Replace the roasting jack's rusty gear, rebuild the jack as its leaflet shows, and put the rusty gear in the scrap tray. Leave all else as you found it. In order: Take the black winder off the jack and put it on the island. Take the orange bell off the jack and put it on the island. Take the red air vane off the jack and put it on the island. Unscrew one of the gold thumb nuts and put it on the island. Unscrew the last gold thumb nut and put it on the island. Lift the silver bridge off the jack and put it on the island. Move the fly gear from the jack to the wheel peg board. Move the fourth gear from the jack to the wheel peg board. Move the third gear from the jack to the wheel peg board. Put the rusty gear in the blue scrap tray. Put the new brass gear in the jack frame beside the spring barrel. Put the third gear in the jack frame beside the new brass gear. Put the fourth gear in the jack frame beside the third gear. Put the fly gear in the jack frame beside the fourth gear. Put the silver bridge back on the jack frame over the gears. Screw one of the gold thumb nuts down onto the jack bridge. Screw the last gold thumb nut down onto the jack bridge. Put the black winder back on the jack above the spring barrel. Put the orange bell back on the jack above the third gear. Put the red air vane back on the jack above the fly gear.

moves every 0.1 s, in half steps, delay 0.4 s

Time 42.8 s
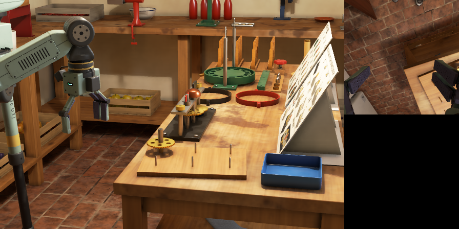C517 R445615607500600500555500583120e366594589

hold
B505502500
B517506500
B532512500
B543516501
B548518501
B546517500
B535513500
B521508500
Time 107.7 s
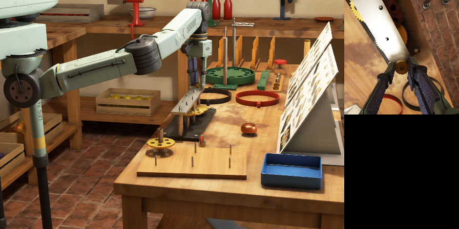C517 R524622751500600500425500566028e480584676

hold
R500500500500508500500
R500500500500546500500
R500500500500588500500
R500500500500608500500
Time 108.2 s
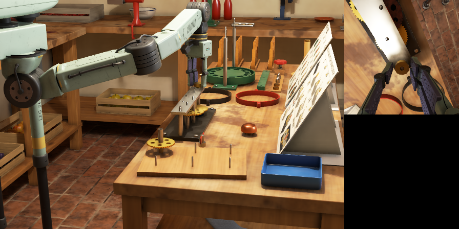C517 R524622751500600500425500566037e480584676

R500500500500610500500
R500498500500610500500e500500500
R500498500500610500500
R500500500500610500500
R500500500500610500500
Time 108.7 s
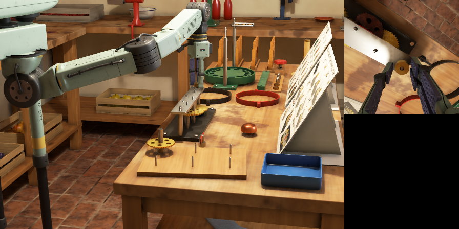C517 R524622751500600500480500598037e480583676

R500500500500610500500
R500500500500610500500
R500500500500612500500
R500500500500610500500
R500500500500610500500
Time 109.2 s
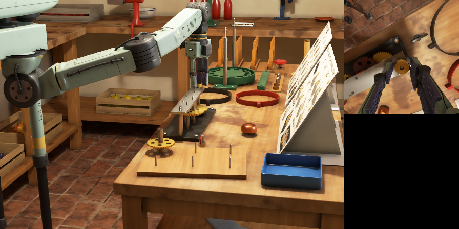C517 R524622751500600500573500568037e480582676

R500500500500610500500
R500500500500612500500
R500500500500612500500
R500500500500612500500
R500500500500610500500
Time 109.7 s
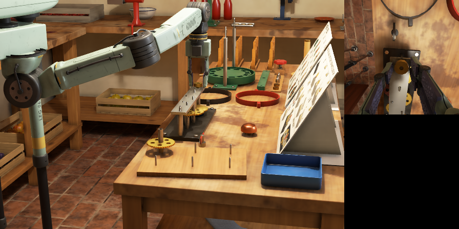C517 R524622751500600500596500474037e479579675

R500500500500610500500
R500500500500612500500
R500498500500610500500
R500500498500612500500
R500500500500612500500
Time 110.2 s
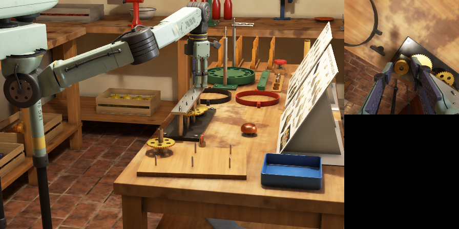C517 R524622751500600500526500404037e478576675

R500500500500612500500
R500500500500610500500
R500500500500610500500
R500500500500612500500
R500500500500604500500
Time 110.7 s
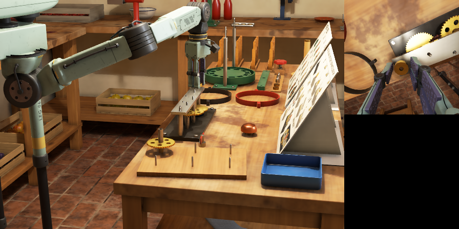C517 R524622751500600500431500428037e477572675

R500500500500564500500
R500500500500522500500
R500500500
R500500500500500502463
hold
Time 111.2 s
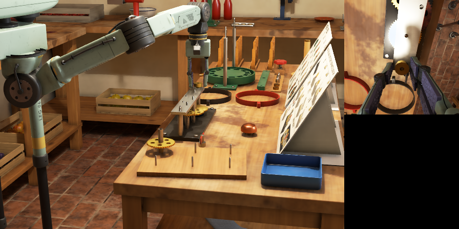C517 R524622751500600500401500516037e475568676

R500500500500500500500
hold
hold
hold
R500500500500492500500
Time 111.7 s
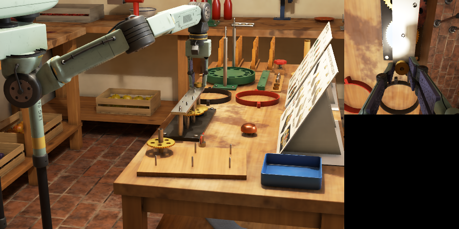C517 R524622751500600500402500520028e475568676

R500500500500454500500
R500500500500414500500
R500500500500394500500
R498500500500388500500
R498500500500390500500
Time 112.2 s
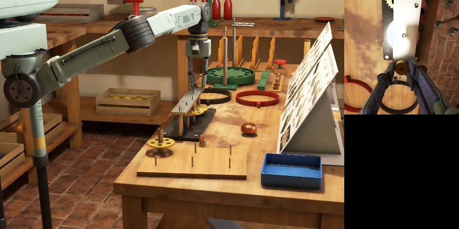C517 R524622751500600500401500514027e475568676

R498500500500388500500
R498500500500392500500
R498500498500390500500
R498500498500390500500
R498500498500390500500
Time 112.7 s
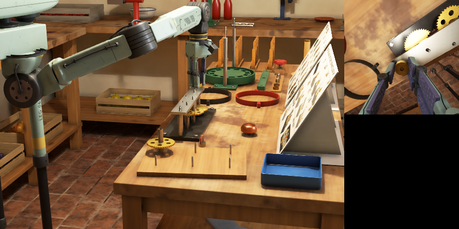C517 R525622752500600500434500425027e476572676

R498500498500392502500
R500500498500390502500
R500500496500388500500
R500500496500388500500
R500500496500388500500
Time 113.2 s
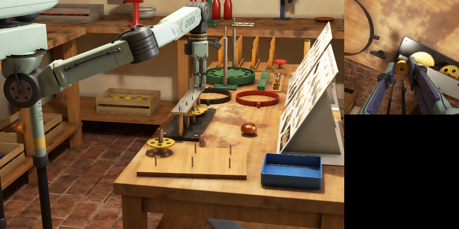C517 R524622752500600500529500404027e478575675

R500500496500388500500
R502500496500390500500
R502500496498390500500
R502500498498392500500
R502500498500390500500
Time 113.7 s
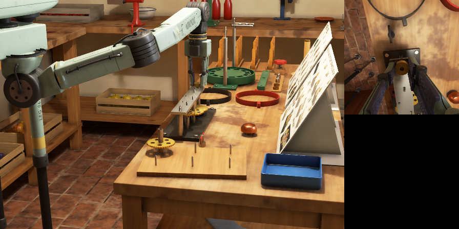C517 R524622752500600501597500476027e479578675

R502500498500388500500
R504500498500388500500
R504500498500390500500
R502502500500392498500
R502502500500390498500
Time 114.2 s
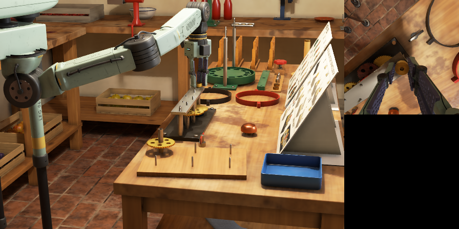C517 R524622752500600500571500571027e479581675

R502502500500388500500
R502502500500390500500
R502502500500394500500
R502502500500434500500
hold
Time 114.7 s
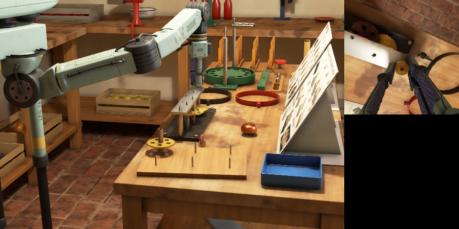C517 R524622751500600500477500597027e480583676

hold
hold
R500502502500500500514
R500502502500500500510
hold
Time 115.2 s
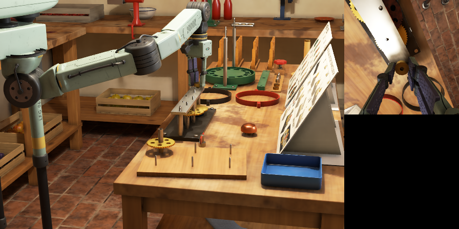C517 R524622751500600500425500567027e480584676

hold
R500498500500524500500
R500500500500568500500
R500500500500600500500
R500500498500610500500e500500496
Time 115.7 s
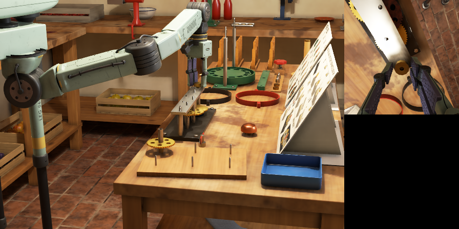C517 R524622751500600500425500566038e480584676

R500498500500612500500
R500500500500612500500
R500500500500612500500
R500500500500610500500
R500500500500612500500
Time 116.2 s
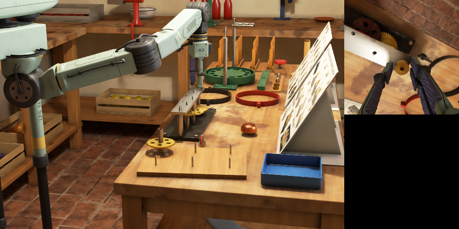C517 R524622751500600500489500599038e480583676

R500500500500612500500
R500500500500608500500
R500500500500610500500
R500498500500612500500
R500500500500612500500
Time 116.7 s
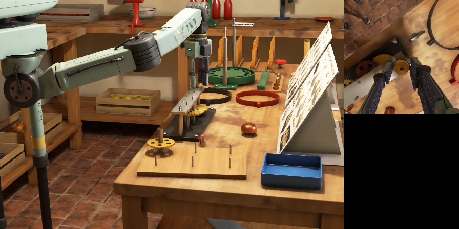C517 R524622751500600500580500560038e480581676

R500500500500612500500
R500500500500612500500
R500500500500610500500
R500500500500612500500
R500500500500610500500e498496498
